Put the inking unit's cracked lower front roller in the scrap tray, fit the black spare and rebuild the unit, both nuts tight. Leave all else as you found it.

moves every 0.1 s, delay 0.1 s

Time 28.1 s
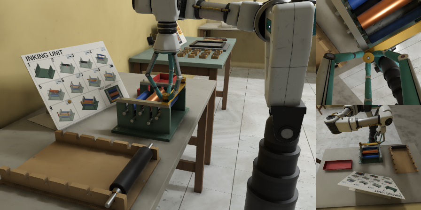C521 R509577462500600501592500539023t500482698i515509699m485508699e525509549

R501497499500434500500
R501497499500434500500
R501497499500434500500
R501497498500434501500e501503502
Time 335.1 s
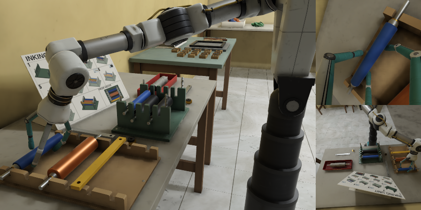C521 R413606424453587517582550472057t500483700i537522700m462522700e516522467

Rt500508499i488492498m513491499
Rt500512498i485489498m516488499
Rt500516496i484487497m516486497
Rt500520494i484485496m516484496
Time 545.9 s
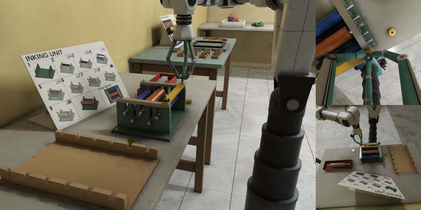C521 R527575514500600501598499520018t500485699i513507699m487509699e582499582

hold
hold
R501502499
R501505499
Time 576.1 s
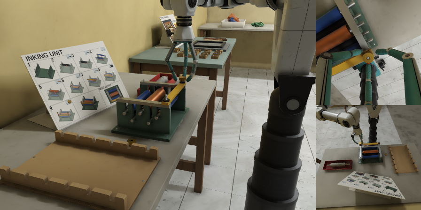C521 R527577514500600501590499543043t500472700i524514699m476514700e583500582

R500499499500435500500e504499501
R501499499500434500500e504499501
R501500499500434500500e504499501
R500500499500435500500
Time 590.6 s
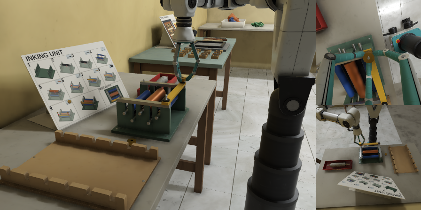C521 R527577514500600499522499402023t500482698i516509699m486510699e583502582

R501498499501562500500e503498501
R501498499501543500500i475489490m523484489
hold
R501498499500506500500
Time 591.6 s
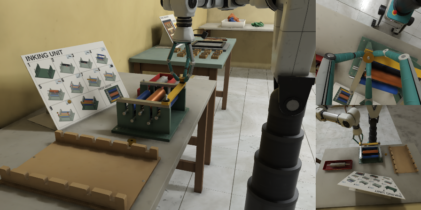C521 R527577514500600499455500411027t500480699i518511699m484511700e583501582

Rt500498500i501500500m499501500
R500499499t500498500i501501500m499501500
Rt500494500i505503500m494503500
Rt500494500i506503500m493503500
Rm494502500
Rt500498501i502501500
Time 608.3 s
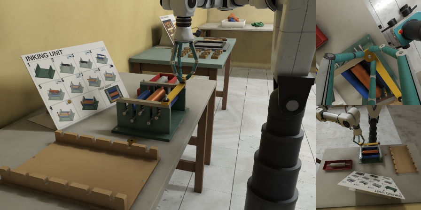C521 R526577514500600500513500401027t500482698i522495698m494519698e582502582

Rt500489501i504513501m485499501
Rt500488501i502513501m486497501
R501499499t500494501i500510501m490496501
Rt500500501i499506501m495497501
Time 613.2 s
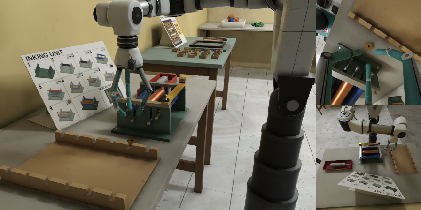C521 R480590448500600500404500528040t500474700i523513699m477513699e518508527

R500546498
R501534499
R501521500500500501500
hold
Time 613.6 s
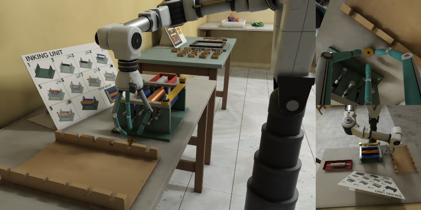C521 R480603448500600499404500527040t500474700i523513699m477513699e519515526

hold
R500499499
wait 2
R500503498
R500506498
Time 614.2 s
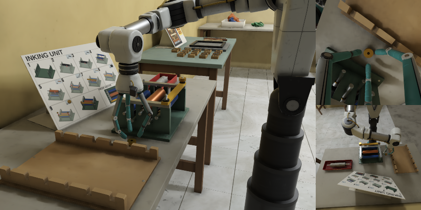C521 R480604448499600499404500527040t500474700i523513699m477513699e519515526

R500509498
R500510499
R501511499
R500512499
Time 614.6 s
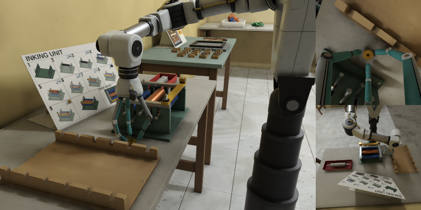C521 R480608448500600499404500527040t500474700i523513699m477513699e519517525

R500509499
R501506499
R501503500
hold
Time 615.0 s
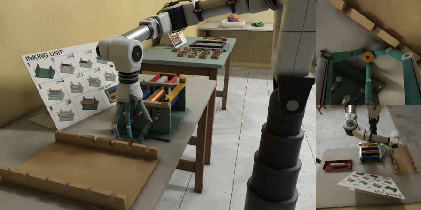C521 R480611448499600499404500527040t500474700i523513699m477513699e519519525

hold
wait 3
Rt500505500i496498500m504498500
hold
Rt500505500i496498500
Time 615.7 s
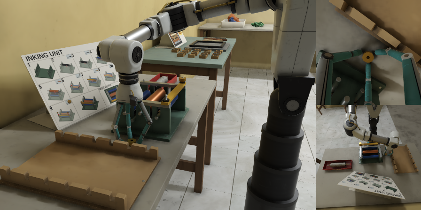C521 R480611448499600499404500527033t500478700i520512699m480512699e520519525

Rt500505500i496498500m503498500
Rt500505500i496497500m503498500
Rt500505500i496497500m503498500
Rt500500499i500499500m499500500
Rt500508497i491495497m508495497
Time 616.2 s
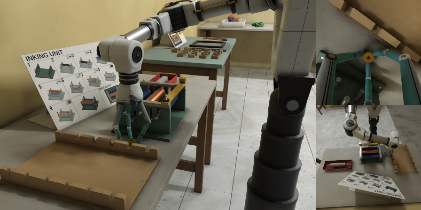C521 R480611448499600499404500527026t500482700i517510700m482510699e520519525

Rt500515495i482490493m517490494
Rt500520493i475486489m524486490
Ri476485489
hold
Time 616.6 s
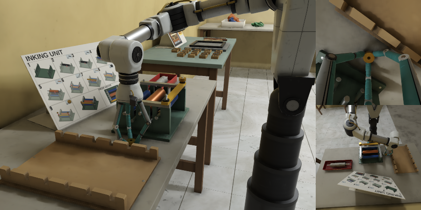C521 R480612448499600499404500527023t500484699i515510699m484510699e520519525

Ri477484490
hold
hold
R501492498
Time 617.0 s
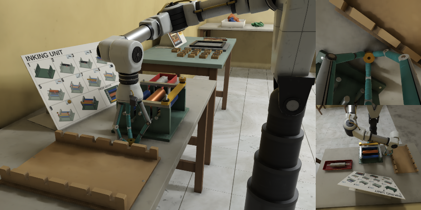C521 R480612448499600499404500527023t500484698i516510699m484509699e520519525

R502484498
R501474499500499500500
R501466499
R500459499500498500500m524488491
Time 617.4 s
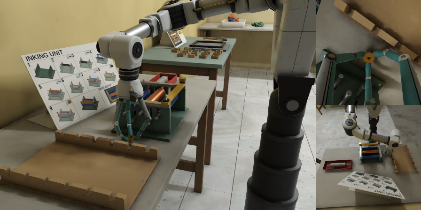C521 R480606448499600499404500527023t500484698i516510699m484509699e519515526

R501455499501496500500
R502458499501490500500
R503461500500484500500
R505465501500480500500
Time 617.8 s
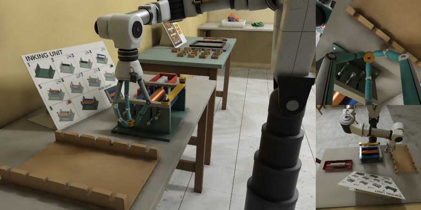C521 R480591448499600500402499519023t500484698i516510699m484510699e518507528

R507466502500479499500
R509467502500478499500
R510470502501478500500
R513474504501478500500
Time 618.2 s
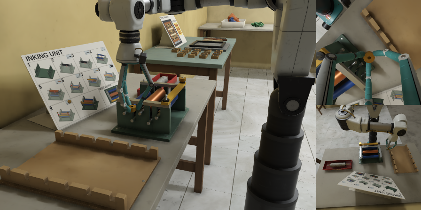C521 R482579449500600499400500492023t500484698i517510699m485510699e519501530

R517478506501478500500
R520481509500478500500
R523484511500478499500
R523485511500479499500t500517495i475486489m522487491
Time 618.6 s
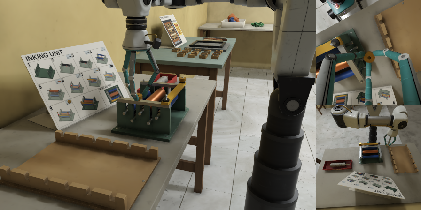C521 R488571451499600499406499465023t500484698i517509699m485510698e521497535

R523486511500479499500
R523487511500478500500
R524489511500478500500
R525493513501478500500
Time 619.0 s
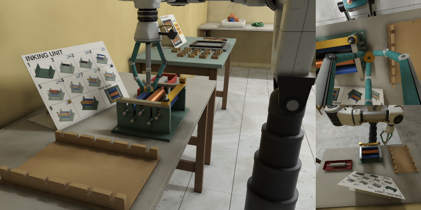C521 R498566457499600499422499438023t500484699i517510699m485509698e525495541

R525498514501479499500
R523501513501481499500
R521503511500484499500
R517503507500488500500
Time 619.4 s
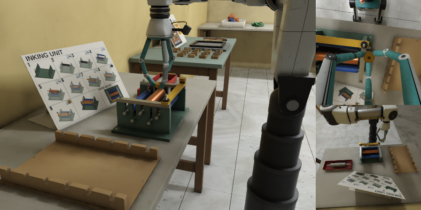C521 R505566461500600499437500422023t500484699i517510699m485509698e529495547

R512502504500492500500
hold
R503500499i474486489m522488491
hold
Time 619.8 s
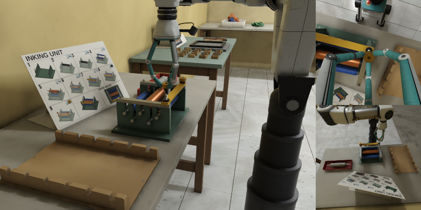C521 R509567463500600499445499417023t500484699i517510699m485509698e530496549

R501499499
hold
hold
R501501498
R501504498
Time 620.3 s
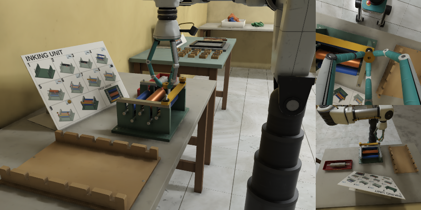C521 R509567463500600499445499417023t500484699i516510699m484509698e530496549

R501508498
R500509498
R500507498t500516495m523489491
R500504498
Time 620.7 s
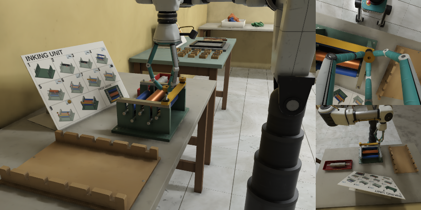C521 R509570463500600499445499417023t500484699i516510699m485509698e530497548

hold
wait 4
R501500499
hold
hold
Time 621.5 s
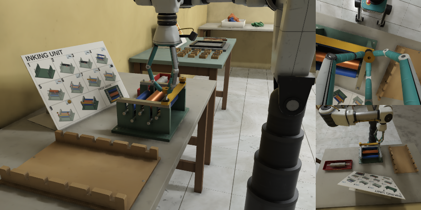C521 R509571463500600499445499417023t500484699i516510699m485510698e530498548

hold
R501501499
R501503499
R501505499
R501505499
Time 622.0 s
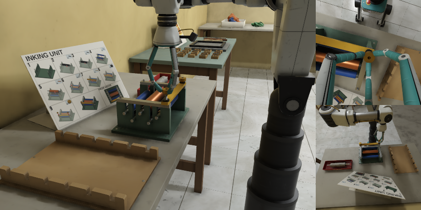C521 R509572463500600499445499417023t500484699i516510699m485510698e530499548

R501505499
R500504498
R500504498
R500504498
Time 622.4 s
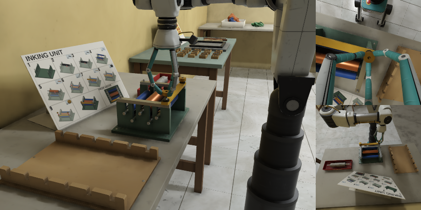C521 R509574463500600499444499417023t500484699i516510699m485509698e530500548

R501504499
hold
R501501498
R501501498
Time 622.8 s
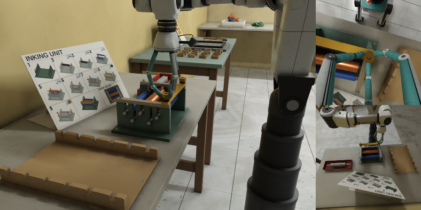C521 R509576463500600499445499417023t500484699i516510699m484509698e530500548

Rt501516495i473486488m524490491
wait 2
R501501498500522500500e501499501
R501501498500545500500
R501501498500561500500
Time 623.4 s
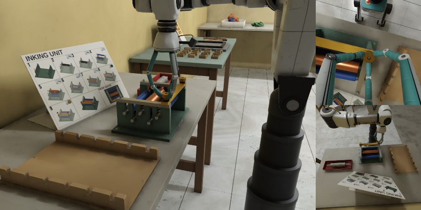C521 R509576463500600499433499426023t500484699i516509699m485510698e530500548

R501501498500565500500
R500501498500566500500
R500501498500566500500
R500501498500566500500
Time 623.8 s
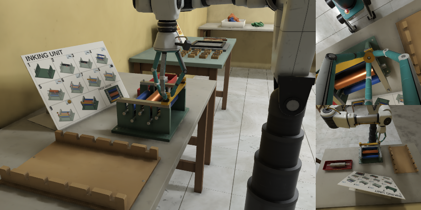C521 R509576463500600499400499496023t500484699i516509699m485510698e530502548

R499501498500566500500e501503501
R499501498500567500500
R499501499501567500500
R499501499501566500500t501516495i473488489m523489491
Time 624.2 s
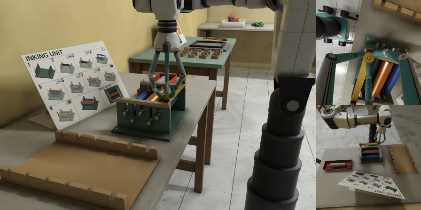C521 R509576462499600499429500570023t500484699i516509699m485510698e530503548

R499501499500566500500
R499501500500566501500
R499501500500566501500
R500501500501566500500
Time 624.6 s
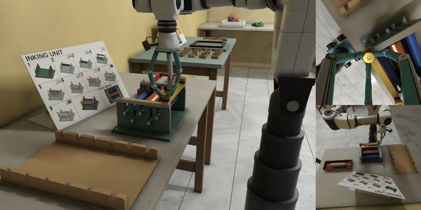C521 R509576462499600500502500600023t500484699i516510699m484509698e530505548

R500501501501567500500
R500501501500567500500e503504502
R501501501500566500500e503503503
R501501501500566500500
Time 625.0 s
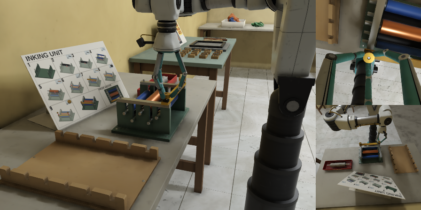C521 R509576462500600500575500567023t500484699i516510699m484509698e531506548

R501501501501566500500
R501501501501566500500
R502501501501566500500
R502501501500566500500
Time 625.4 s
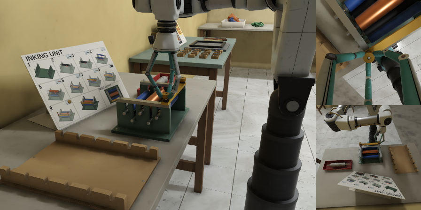C521 R508576462500600501600500491023t500484699i516510699m484509698e531508548

R502501500500566500500t501516495i473486488m523490491
R502501500500567500500
R502501500500567499500
R502501500500566499500e502506501
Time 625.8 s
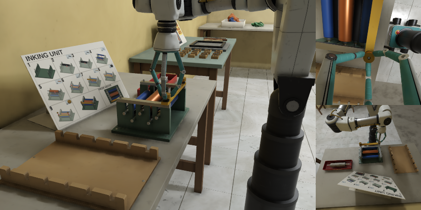C521 R508576462500600500562500421022t500484699i516510699m484509698e531511548

R502501499500562500500e502505501
R502501499501543500500
R502501499500522500500
hold
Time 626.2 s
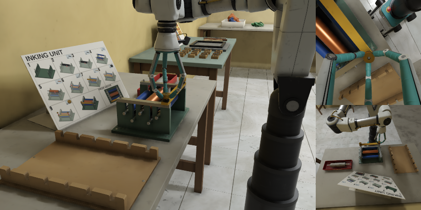C521 R509576463500600500500500400022t500484699i516510699m484509698e531513548

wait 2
Rt501512497i480489492m518493494
Rt500504499i493496498m506497498
Rt500499500i501500500m499500500
Rt500499500i501501500m499501500
Rt500498500i501501500m499501500
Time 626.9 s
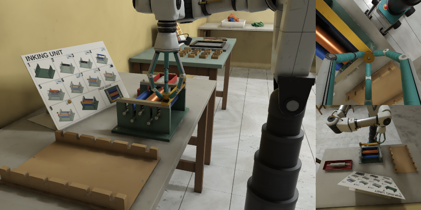C521 R509576463500600499497499400026t500482699i517510699m482510699e531513548

Rt500498500i502501500m499501500
Rt500493500i505503500m496503500
Rt500492500i506503500m493505500
Rm494503500
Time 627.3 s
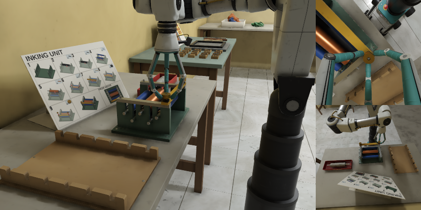C521 R509577463500600499497499400035t500477699i521513699m479512699e531513548

Rt500497500m498501500
R500499498501496500500
R500499498501477500500
R500499498500456500500
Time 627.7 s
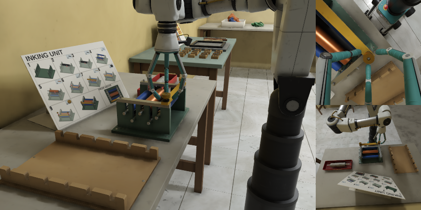C521 R509577463501600500501500400043t500472699i524514699m475514699e531513547

R500498498500441500500
R500499499500436500500
R501499498500435500500
R501500498500434500500
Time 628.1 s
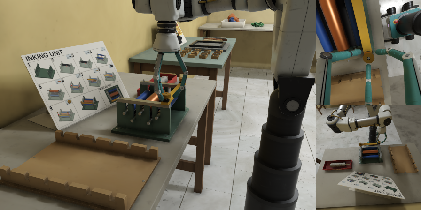C521 R509576462501600500566500425043t500472699i524514699m476514699e531511548

R501499499500434500500
R501499499500434500500
R501499499500434500500e501491503
R501499498500434500500
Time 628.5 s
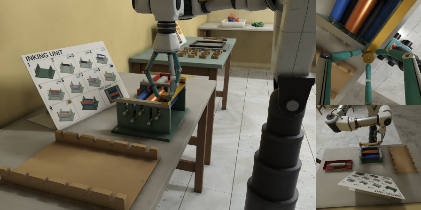C521 R509576462501600501600499497043t500472699i524514699m476514699e531508548

R501499499500434500500
R500499499500435500500
R500499500500435500500
R501499499500435500500
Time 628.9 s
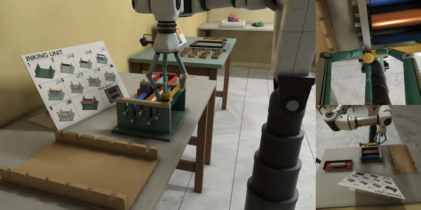C521 R509576462500600501570499571043t500472699i524514699m476514699e530506548

R501499499500434500500
R501499498500434500500
R501499499500434500500e502493503
R501499499500434500500
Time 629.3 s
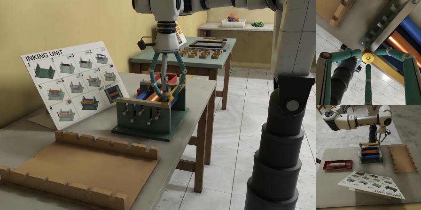C521 R509576463499600501495499600043t500472699i524514699m476514699e530504548

R501499499500434500500
R501499498500434500500
R501499498500434500500
R501499499500435500500
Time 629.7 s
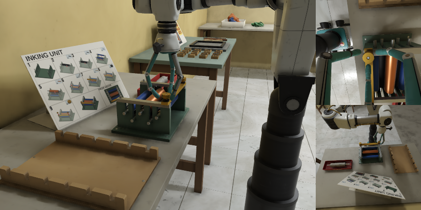C521 R509576463499600500423499564043t500472699i524514699m476514699e530502548

R500499499500435500500
R500499499500434500500
R500499499500434500500
R501499498501434500500
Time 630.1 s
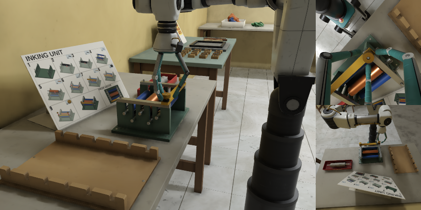C521 R508576462499600499401499488043t500472699i524514699m476514699e530502548

R500499498501435500500
R500498498500438500500
R500498499500457500500
hold
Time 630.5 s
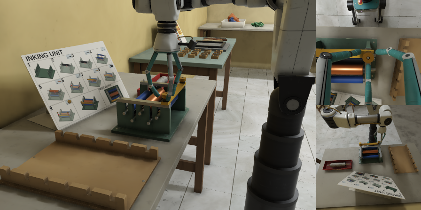C521 R508576462500600499439499421043t500472699i524514699m476514699e530501548

R501499499500494500500
hold
hold
Rt500502500i499499500m501499500
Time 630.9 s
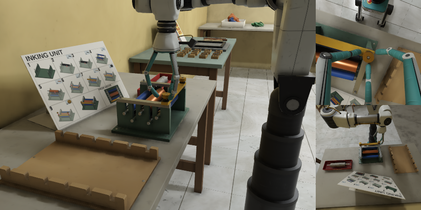C521 R508576462500600499447499415043t500472699i524514699m476514699e530500548

Rt500504500i497498500m503498500
Rt500504500
Rt500504500i497498500m503498500
Rt500504500i497498500m503498500
Rt500504500i497498500m503498500
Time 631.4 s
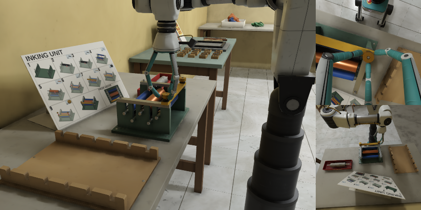C521 R508576462500600499447499415033t500478699i520511699m480511699e530501548

Rt500504500i497498500m503498500
Rt500504500i497498500m503499500
R501499499501504500500t500499500i501500500m503499500
R501500499500523500500t500499500m503499501e501498501
